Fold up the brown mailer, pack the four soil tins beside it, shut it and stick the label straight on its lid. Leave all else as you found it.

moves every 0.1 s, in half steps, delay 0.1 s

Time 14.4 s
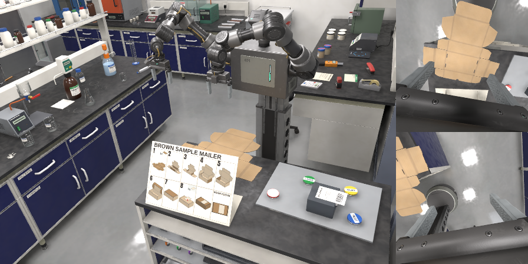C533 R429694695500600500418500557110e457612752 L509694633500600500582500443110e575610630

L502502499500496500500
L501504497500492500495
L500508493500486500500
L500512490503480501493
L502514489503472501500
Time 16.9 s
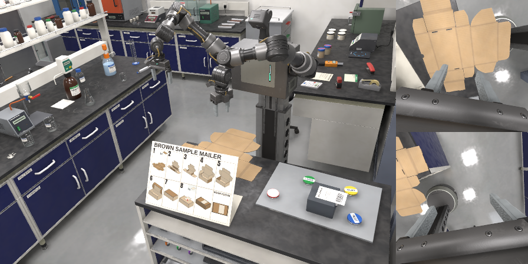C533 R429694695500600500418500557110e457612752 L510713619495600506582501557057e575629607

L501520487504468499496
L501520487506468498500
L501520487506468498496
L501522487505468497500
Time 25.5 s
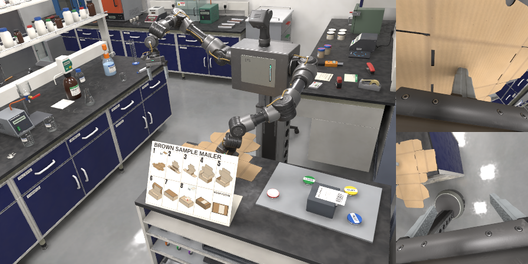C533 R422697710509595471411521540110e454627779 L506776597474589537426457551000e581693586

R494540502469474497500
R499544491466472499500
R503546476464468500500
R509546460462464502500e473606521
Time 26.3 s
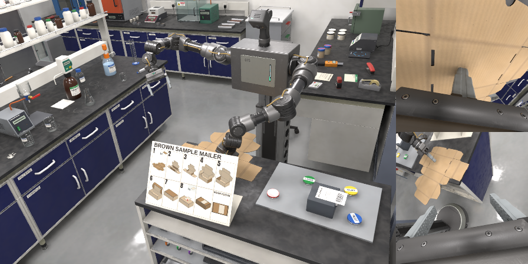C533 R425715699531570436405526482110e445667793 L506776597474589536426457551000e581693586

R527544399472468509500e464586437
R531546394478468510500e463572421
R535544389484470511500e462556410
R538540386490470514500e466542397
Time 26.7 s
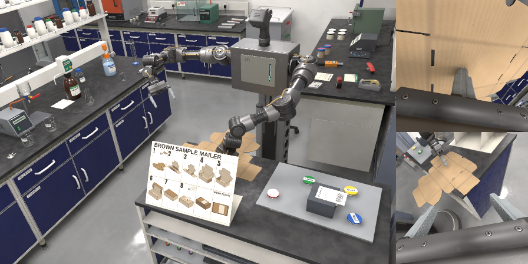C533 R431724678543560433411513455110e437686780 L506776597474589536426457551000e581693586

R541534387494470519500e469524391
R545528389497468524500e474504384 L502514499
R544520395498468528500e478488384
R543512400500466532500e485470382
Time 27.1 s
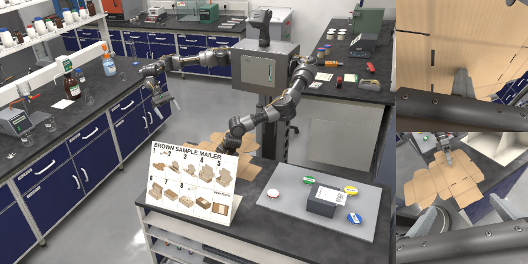C533 R440730656549564441423499436110e430691758 L506776597474589537426457551000e581693586

R540508410502466535500e493460384 L502516499
R535502420505468535500e499446389
R528500432510472536500e507434393
R521500449517476535500e514426403
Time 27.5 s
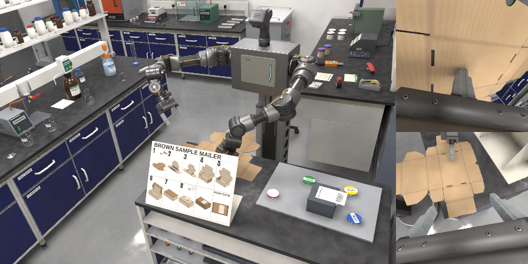C533 R448731638544577454443484419110e428683734 L506776597474589537426457551000e581693586

R514500464521480531500e521422410
R505502482525488526500e526424424
R497500495529496524500e528426435
R488500508529502521500e530432445
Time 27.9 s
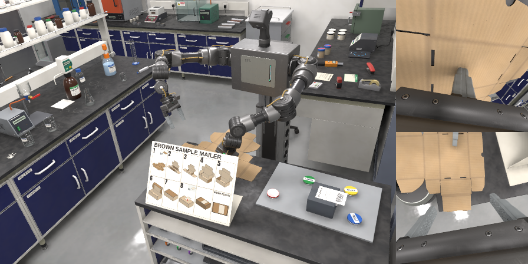C533 R451731632531591472456487411110e432668715 L506776597474589537426457551000e581693586

R483496514528504520500e532436454
R478492517527508518500e532442461
R475486517524510517500e531446467
R474484518521512517500e530452472
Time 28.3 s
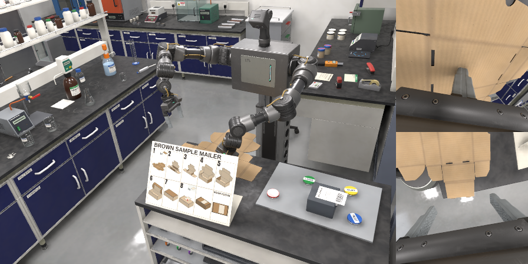C533 R447730636518598489454498411110e438655705 L506776597474589537426457551000e581693586

R474484515517512515500e527456476
R474484515515510514500e524462481
R476484511512510511500e521468485
R482486510510508510500e518476488
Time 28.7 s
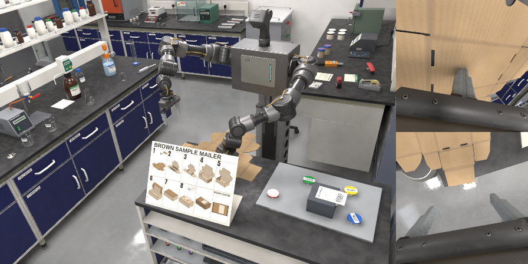C533 R442726640507600499447503415110e443646700 L506776597474589537426457551000e581693586

R486490505507506507500e513484491
R491494501
R494500499501502502500
R497502499
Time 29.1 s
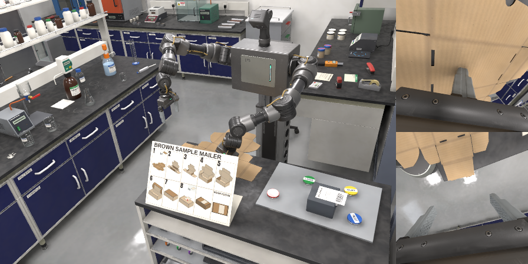C533 R440724641503600503444504418110e446642698 L506776597474589537426457551000e581693586

hold
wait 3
R497502495
R495504493
hold
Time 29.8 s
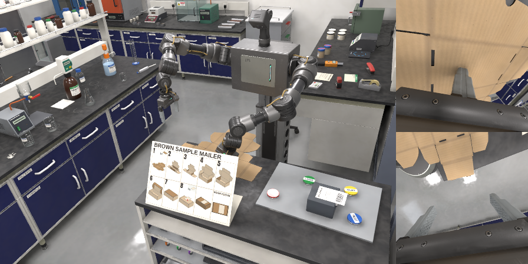C533 R440724641503600503443504418110e446642698 L506776597474589537426457551000e581693586

hold
hold
R503506491
R511512480e514496481
R519520468e522496468
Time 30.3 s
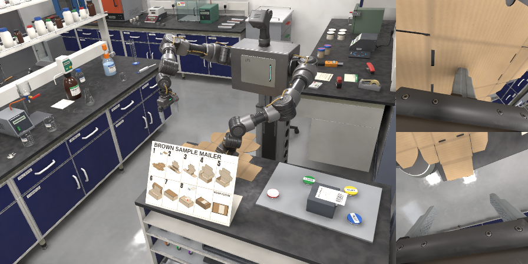C533 R440724640503600503443504418110e446643698 L506776597474589537426457551000e581693586

R525526456e523504460
R531532447
R537538441
R540542438
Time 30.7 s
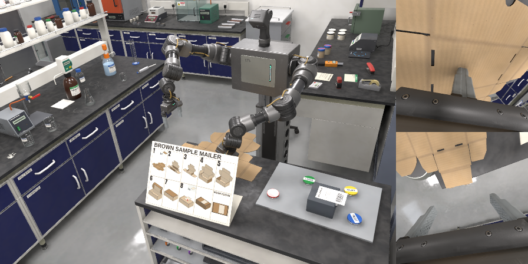C533 R446729632503600503443504418110e451643690 L506776597474589537426457551000e581693586

R542542437
R542540437
R542540437
R542542437
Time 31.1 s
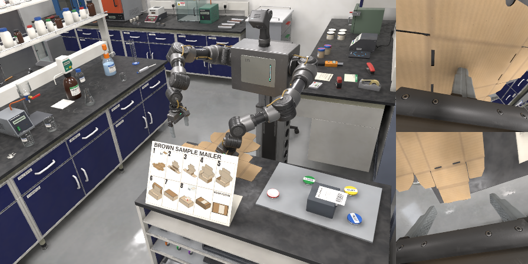C533 R454737620503600503443504418110e458650677 L506776597474589537426457551000e581693586

R542542437
R539542437
R537544438
R537546441
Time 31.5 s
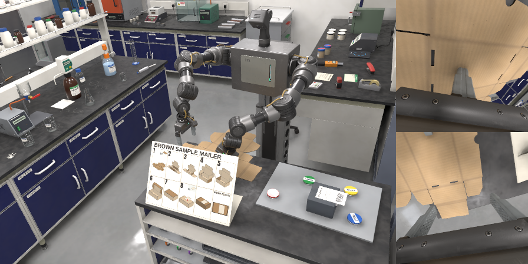C533 R463745608503600503443504418110e469659665 L506776597474589537426457551000e581693586

R538552445
R534560455
R527568465
R515568480
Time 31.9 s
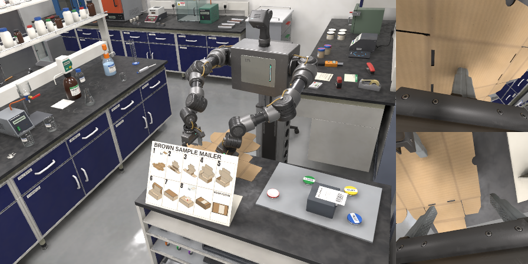C533 R471756597503600503443504418110e483671654 L506776597474589537426457551000e581693586

R507562493
R501548497
R499532498
R501516497
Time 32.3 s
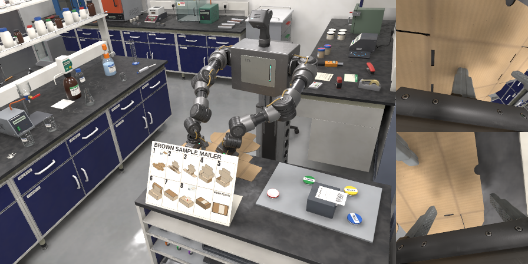C533 R473768595503600503443504418110e489681652 L506776597474589537426457551000e581693586

hold
hold
hold
hold
R499508498
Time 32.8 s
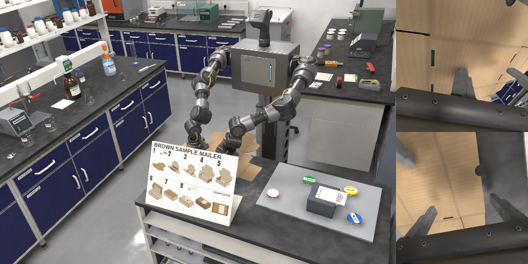C533 R474769595503600503443504418110e489682652 L506776597474589537426457551000e581693586

R497512499
R497514499
R499514498
R500514500
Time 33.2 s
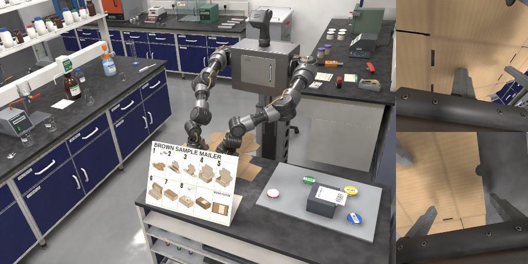C533 R474771595503600503443504418110e489683652 L506776597474589537426457551000e581693586

R500514500
R499514498
R499514498
R499512498
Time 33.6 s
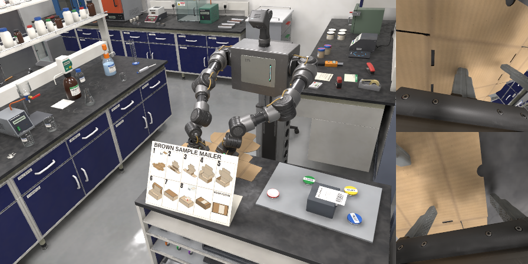C533 R474774595503600503443504418110e489685652 L506776597474589537426457551000e581693586

R499508498
R499506498
hold
R498506497
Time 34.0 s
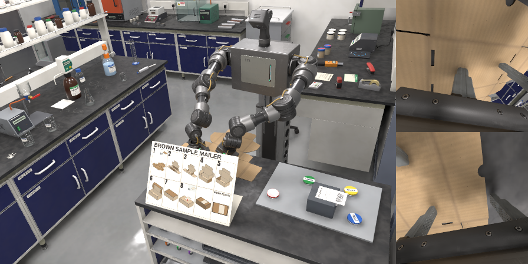C533 R474775595503600503443504418110e489686652 L506776597474589537426457551000e581693586

R498506497
hold
R499506498
hold
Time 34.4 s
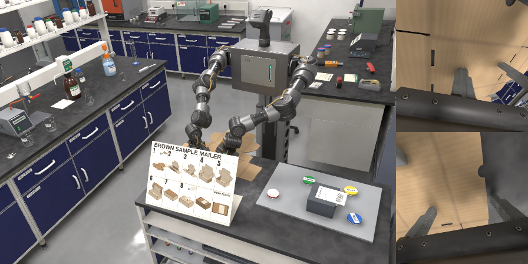C533 R474776595503600503443504418110e489687652 L506776597474589537426457551000e581693586

R498506497
R498506497
R498506497
R498506497
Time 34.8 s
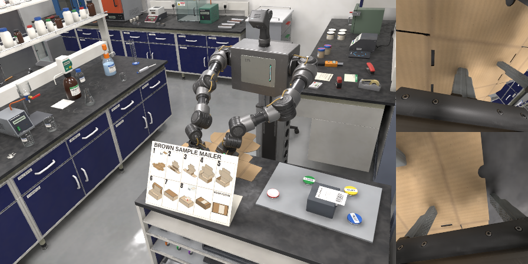C533 R474777595503600503443504418110e490688652 L506776597474589537426457551000e581693586

R499506498
R499502498
hold
hold
hold
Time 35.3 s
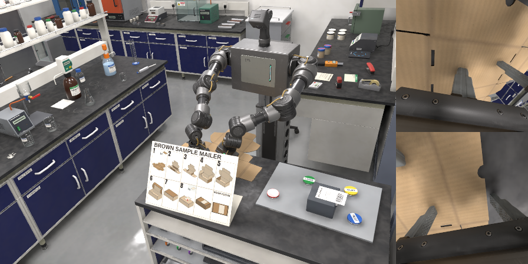C533 R474777595502600503443504418110e490688652 L506776597474589537426457551000e581693586

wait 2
R500502500
R501502502
hold
R500504500
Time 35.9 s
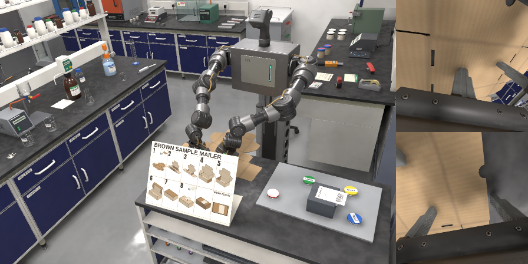C533 R474777595502600503443504418110e489687652 L506776597474589537426457551000e581693586

R500504500
R501504502
R502504503
hold
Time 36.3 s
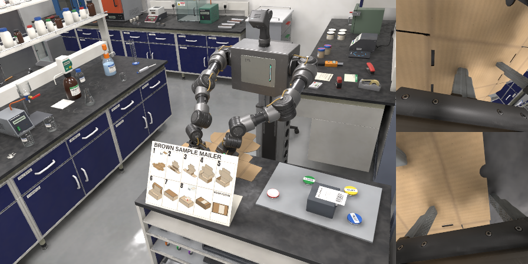C533 R474777596502600503443503418110e488687652 L506776597474589537426457551000e581693586

R501504502
hold
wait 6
R501504502
hold
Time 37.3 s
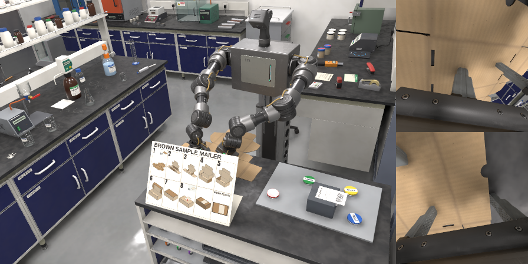C533 R475777596502600502443503418110e487686653 L506776597474589537426457551000e581693586

R501504504
hold
hold
hold
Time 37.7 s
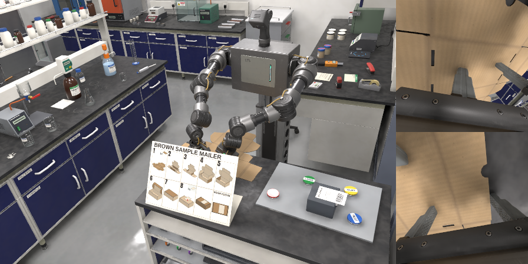C533 R475777596502600502443503418110e486686653 L506776597474589537426457551000e581693586

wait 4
R501502502
hold
R502500503
R502498503
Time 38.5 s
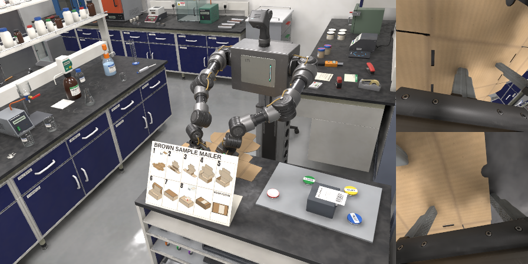C533 R475777596502600502443503418110e487686653 L506776597474589537426457551000e581693586

R501496502
R501496502 L500514500
R501494502
R501494502
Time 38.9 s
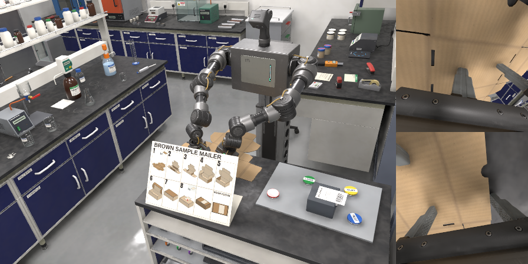C533 R475776596502600503443503418110e486685653 L506776597474589537426457551000e581693586

R502494503
R502492503
R502490503
R503490501
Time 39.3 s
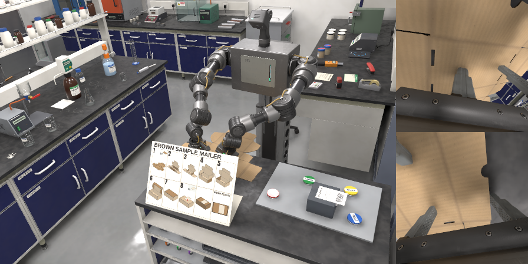C533 R475774597502600503443504418110e485684653 L506776598474589537426457551000e581693586

R503490501
R500490500
R498492501
R498492501
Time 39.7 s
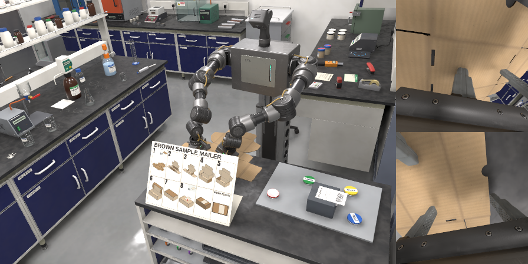C533 R476772597502600503443504418110e484682654 L506776598474589537426457551000e581693586

R499492503 L502516499
R501494502
hold
hold
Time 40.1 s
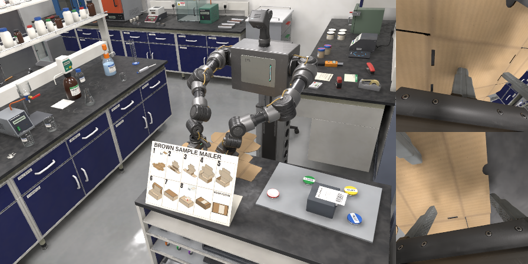C533 R476770598503600503443504418110e483680654 L506776598474589537426457551000e581693586

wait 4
L502520499
L502522499
R498502497
L502524499
hold
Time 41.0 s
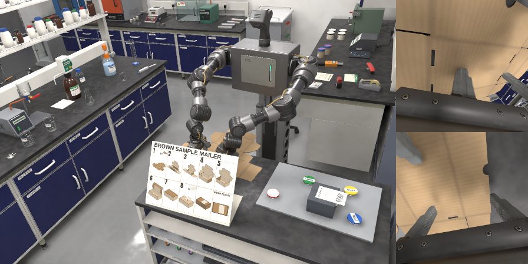C533 R476770598502600503443504418110e483680654 L506776598473589537426457551000e581693586

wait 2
R499508491
R501514484
R504516481
R505516479
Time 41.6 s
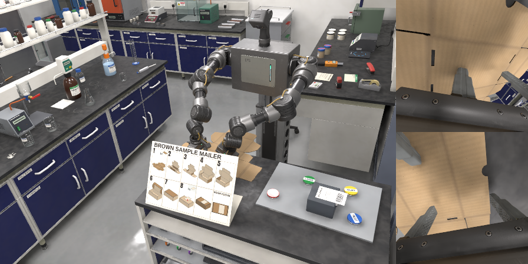C533 R476771597503600503443504418110e485681653 L506776598473589537426457551000e581693586

R505518482
R503518483
R502520489
R500520493
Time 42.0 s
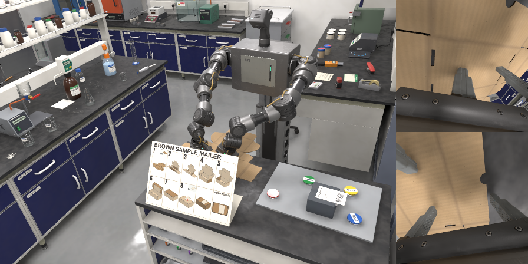C533 R478774594503600503443504418110e492686651 L506776598473589537426457551000e581693586

R498518497
R499512498
R499508498
R499506498
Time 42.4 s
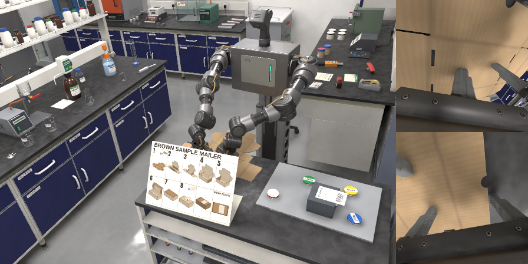C533 R478777594503600503443504418110e494689651 L506776598473589537426457551000e581693586

R500506500
hold
R501504502
hold
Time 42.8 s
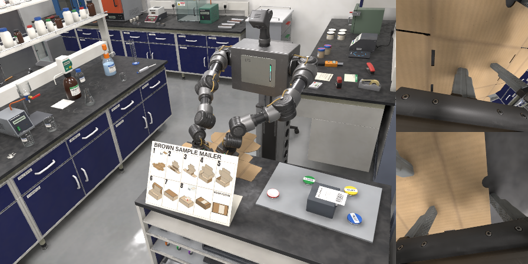C533 R478777594502600502443503418110e492688651 L506776598473589537426457551000e581693586

hold
R498506501
hold
hold
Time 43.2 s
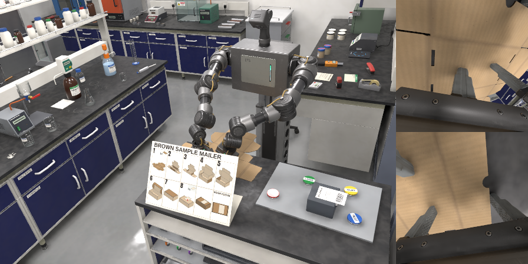C533 R478777594502600502443503418110e492688651 L506776598473589537426457551000e581693586

hold
R501504502
hold
R502500503
R502496503
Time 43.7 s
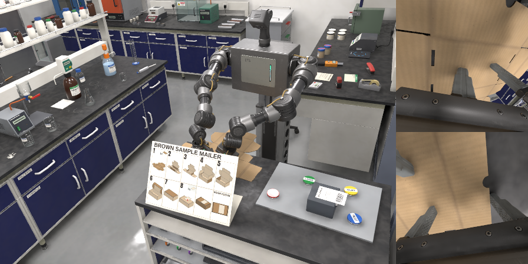C533 R478777594502600502443503418110e491688651 L506776598473589537426457551000e581693586

R503492505
R505488507
R506486508
R506484508
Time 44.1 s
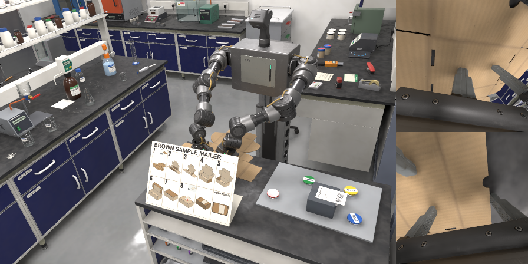C533 R479775594502600502443503418110e489685652 L506776598473589537426457551000e581693586

R507484510
R508482512
R510482510503498498500
R503484505
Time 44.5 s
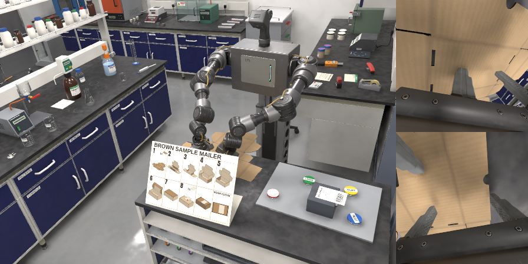C533 R480771596502600503443503418110e486681653 L506776598473589537426457551000e581693586

R500494500
hold
hold
hold
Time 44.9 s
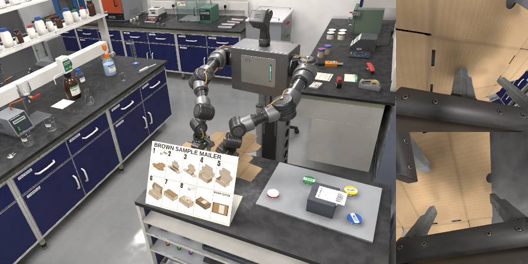C533 R481769597502600503444504418110e485679654 L506776598473589537426457551000e581693586

hold
hold
hold
R498506497
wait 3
R496506498
R496510501500502500500
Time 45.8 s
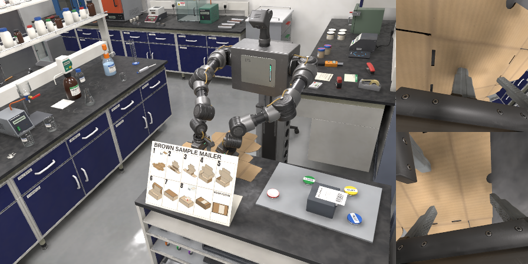C533 R481769597502600503444504418110e485679653 L506776598473589537426457551000e581693586

R497512502
R498512501
R499514503498500501500
R498514504
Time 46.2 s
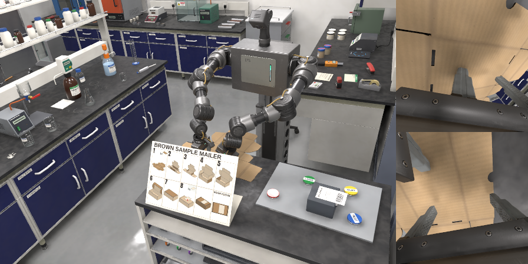C533 R481770598502600503443504418110e483680654 L506776598473589537426457551000e581693586

R498514504
R498514501500502500500
R497514502
R498514504498502501500
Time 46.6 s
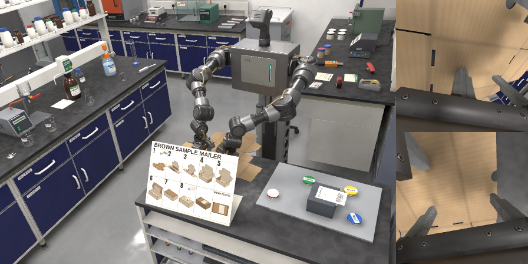C533 R481773599501600502442502418110e481680655 L506776598473589537426457551000e581693586

R498514504
R498514504
R499512503500500500500
R498512501
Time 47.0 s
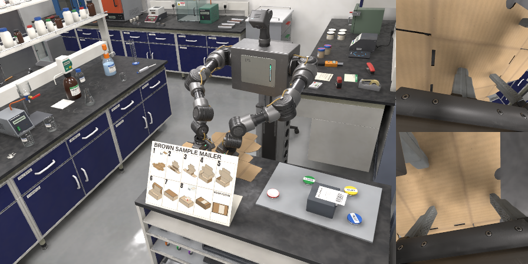C533 R481775601501600501442501419110e478681657 L506776598473589537426457551000e581693586

R497510499
R496508498500502500500
R498508497
R498508497500500500500
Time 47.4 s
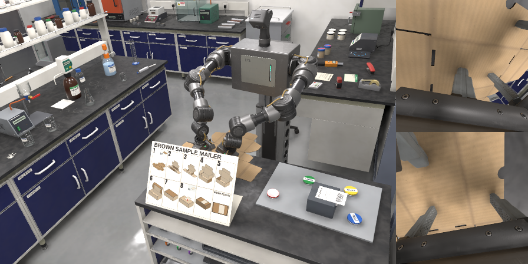C533 R481776602500600501441501419110e477682657 L506776598473589537426457551000e581693586

R498508497
R497510495
R498504497
hold
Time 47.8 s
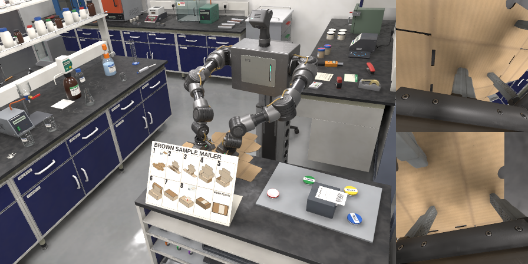C533 R481777602500600500441500419110e477682657 L506776598473589537426457551000e581693586

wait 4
R497506495 L502522499
R497510495 L501518497
hold
hold
